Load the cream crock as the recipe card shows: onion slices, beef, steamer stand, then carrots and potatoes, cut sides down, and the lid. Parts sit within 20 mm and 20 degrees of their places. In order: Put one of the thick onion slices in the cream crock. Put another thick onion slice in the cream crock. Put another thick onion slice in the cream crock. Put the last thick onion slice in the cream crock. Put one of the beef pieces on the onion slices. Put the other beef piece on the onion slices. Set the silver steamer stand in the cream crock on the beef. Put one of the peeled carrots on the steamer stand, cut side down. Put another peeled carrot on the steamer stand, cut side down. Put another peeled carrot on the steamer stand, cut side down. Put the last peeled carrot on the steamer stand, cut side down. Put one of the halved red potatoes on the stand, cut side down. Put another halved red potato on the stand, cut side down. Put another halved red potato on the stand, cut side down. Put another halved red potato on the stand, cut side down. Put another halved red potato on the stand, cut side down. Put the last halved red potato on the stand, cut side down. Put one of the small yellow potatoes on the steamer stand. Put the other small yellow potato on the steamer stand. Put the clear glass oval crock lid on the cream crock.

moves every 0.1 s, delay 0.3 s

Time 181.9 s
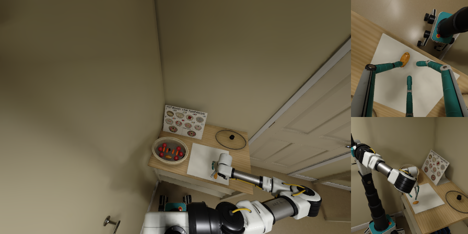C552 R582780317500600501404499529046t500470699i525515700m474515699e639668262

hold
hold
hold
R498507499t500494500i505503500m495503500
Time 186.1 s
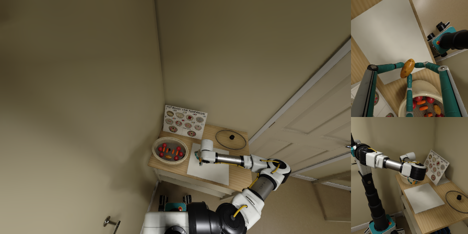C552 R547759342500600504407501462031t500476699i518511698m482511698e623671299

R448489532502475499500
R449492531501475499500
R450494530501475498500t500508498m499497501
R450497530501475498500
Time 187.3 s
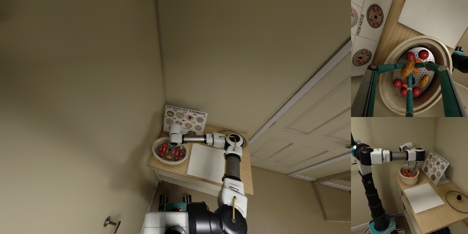C552 R499759376502600507468507405031t500476699i518511698m482511699e577671334

R495531502t500508498i497492499m501494499
R499520499t500506499i499495500m499497500
hold
Rt500508498
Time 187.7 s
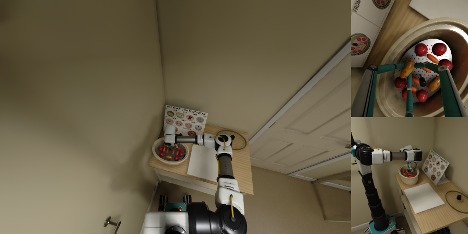C553 R493772379502600507475507404030t500476699i518511698m482510698e569678335

hold
R499499499
hold
Rt500506499i499496499
R499500499t500502500i500499500m500499500
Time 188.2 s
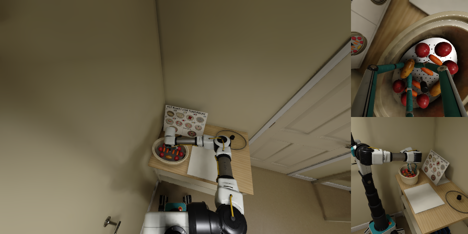C553 R492775380502600508475508404031t500476699i518511699m482510699e569679335

Rt500499500i501500500m499500500
Rt500499500i501501500m499501500
R499497500t500499500i502501500m498501500
R499490500t500498500i503501500m497501500
R501480500t500497500i503501500m497502500
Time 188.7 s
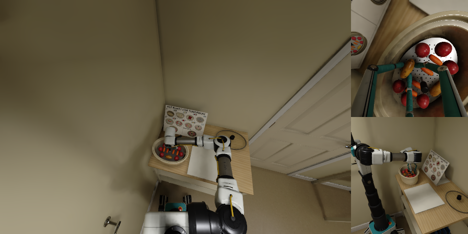C552 R492775380501600508475508404032t500475699i518511699m481511699e569680335

R509466499i505502500m496502500
R520456498500502500500
R538456496500504500500m498501501e540473493
R553462494499507501500m499501501
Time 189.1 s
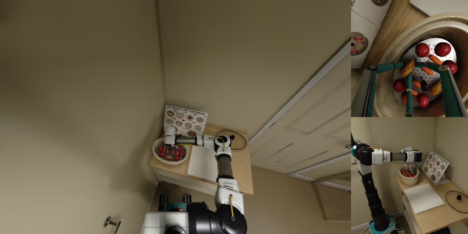C553 R492773380502600508475508404039t500472699i521513699m478512699e569678335

R563471493499510501500
R568478492499512501500
R570484493499514501500
R571489494499514501500
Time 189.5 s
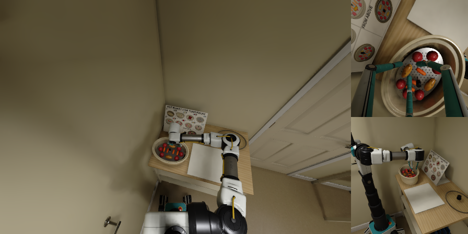C553 R506758379501600508470508405045t500471699i525514699m475514700e586669331

R572493494499514501500e551492465
R572496493499514501500e549493462
R572498492499514501500e546494460
R571500491499514501500e543494459
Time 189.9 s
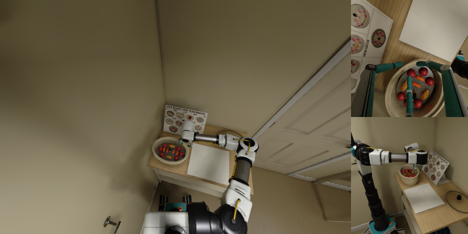C552 R529753377500600507455507411045t500471699i525514699m475514700e604666320

R571500491499514500500e539497458
R571501492499514500500e535495459
R572502494499514501500
R573504495499514501500
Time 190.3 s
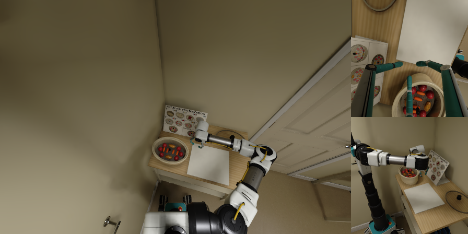C552 R550753374500600506443505418045t500471699i525514699m475514700e615665310

R573505495499514501500
R573504494499514500500
R572505492499514500500
R571505491499514500500
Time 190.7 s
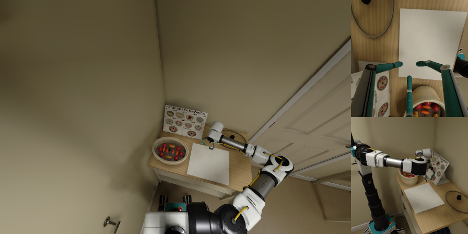C552 R577754371499600505429503430045t500471699i525514699m475514700e628663293

R571506492499514500500e513497472
R570505493499514500500e510496477
R569507494499514500500e508497480
R568508494500514500500e506500485
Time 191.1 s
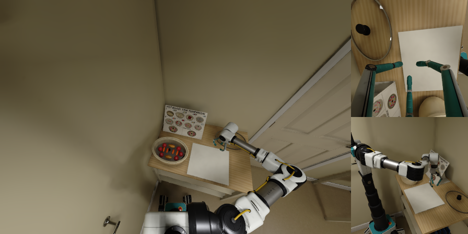C552 R601756369499600504419501442045t500471699i525514699m475514700e634663282

R569510493500514500500e505501487
R571511493500514500500e503502492
R572511493499513500500e500503499
R572512494499513500500e498504504
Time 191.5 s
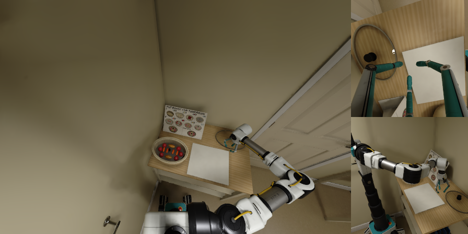C552 R625760366499600503410500456045t500471699i525514699m475514700e636663276

R571513495499513500500
R569515495500512499500
R565516494500509499500
R557517494500506499500
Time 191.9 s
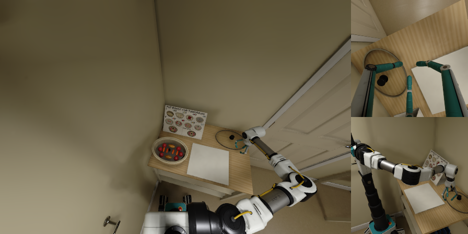C552 R649765364498600502405499470045t500471699i525514699m475514700e635664276

R542517495
R527514496
R513509497
R505503497
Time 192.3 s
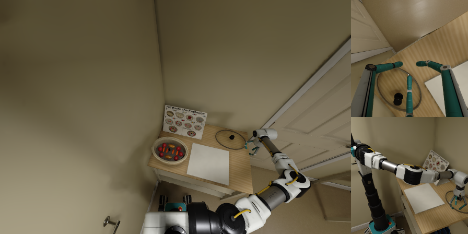C552 R670770362498600501402498480045t500471699i525514699m475514700e632667282

hold
hold
hold
hold
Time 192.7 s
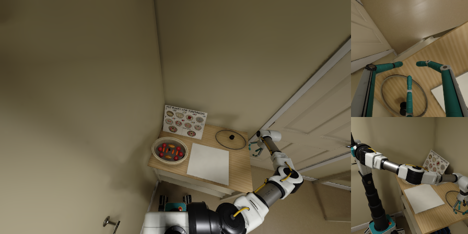C552 R675774361498600501402499481045t500471699i525514699m475514700e631669284

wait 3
B498498504
B493492515
R498498498 B486483530
B479474545
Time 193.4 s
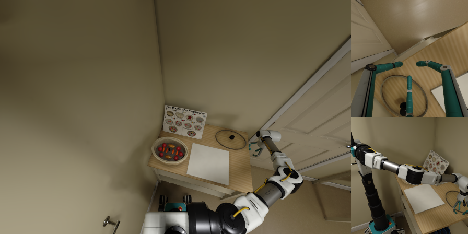C552 R676774361499600501402499481045t500471699i525514699m475514700e632669284

B473467558
B469462567
B468459572
B468459573
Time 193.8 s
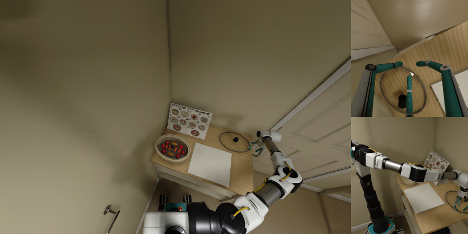C552 R678773361499600501402499481045t500471699i525514699m475514700e634669285

B470462569
B473467561
B478474549
B484482535
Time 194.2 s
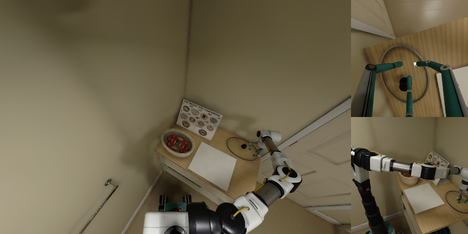C552 R676774361498600501402499480045t500471699i525514699m475514700e631669285

B491490519
hold
hold
hold
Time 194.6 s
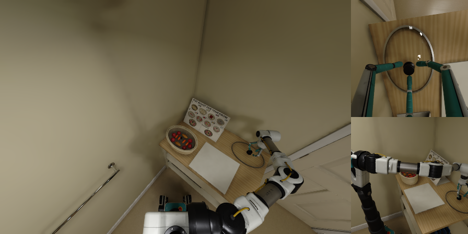C552 R674774362499600501402499481045t500471699i525514699m475514700e629669284

R498498497
R499499497
hold
hold
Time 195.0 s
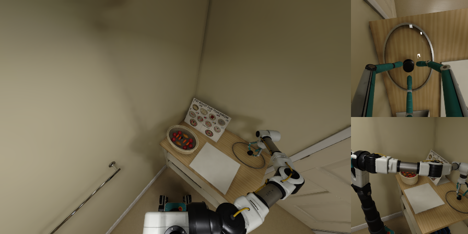C552 R675773361499600501402499480045t500471699i525514699m475514700e631668283

hold
hold
R498499498t500499500m499500500
R498504499t500494500i506503500m495503500
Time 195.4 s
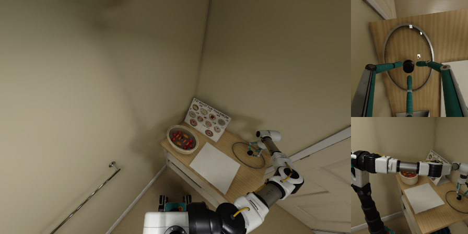C552 R675774361499600501402499481045t500471699i525514699m475514700e631669284

R497511500t500494500
R497518502
R496523503
R496521502
R496516502
